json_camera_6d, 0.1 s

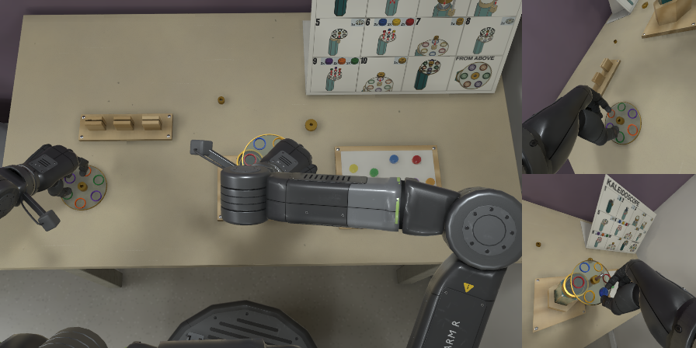R 34 1 945, 0 31 95, 63 -74 24, 4, tips 15 34 124, 16 62 125, 7 44 66, -10 41 60, -22 41 54. L -375 15 1085, -2 30 95, -55 79 -26, 17, tips 15 -24 124, 15 -70 125, 7 -43 74, -10 -41 66, -22 -39 59. Base. Camera 1091, 1 -31 -95
{"right": {"position": [0.034, 0.001, 0.945], "rotation": [-0.778, -0.597, 0.194, 0.628, -0.741, 0.238], "gripper": 0.004, "thumb": [0.015, 0.034, 0.124], "index": [0.016, 0.062, 0.125], "middle": [0.007, 0.044, 0.066], "ring": [-0.010, 0.041, 0.060], "little": [-0.022, 0.041, 0.054]}, "left": {"position": [-0.375, 0.015, 1.085], "rotation": [0.832, 0.533, -0.155, -0.555, 0.790, -0.259], "gripper": 0.017, "thumb": [0.015, -0.024, 0.124], "index": [0.015, -0.070, 0.125], "middle": [0.007, -0.043, 0.074], "ring": [-0.010, -0.041, 0.066], "little": [-0.022, -0.039, 0.059]}, "base": [0.000, 0.000, 0.000]}

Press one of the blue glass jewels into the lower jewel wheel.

{"right": {"position": [0.034, 0.001, 0.945], "rotation": [-0.778, -0.598, 0.194, 0.628, -0.741, 0.237], "gripper": 0.000, "thumb": [0.015, 0.038, 0.123], "index": [0.016, 0.057, 0.124], "middle": [0.007, 0.044, 0.066], "ring": [-0.010, 0.042, 0.059], "little": [-0.022, 0.041, 0.053]}, "left": {"position": [-0.375, 0.015, 1.085], "rotation": [0.832, 0.533, -0.154, -0.555, 0.790, -0.260], "gripper": 0.017, "thumb": [0.015, -0.024, 0.124], "index": [0.015, -0.070, 0.125], "middle": [0.007, -0.043, 0.074], "ring": [-0.010, -0.040, 0.066], "little": [-0.021, -0.039, 0.059]}, "base": [0.000, 0.000, 0.000]}
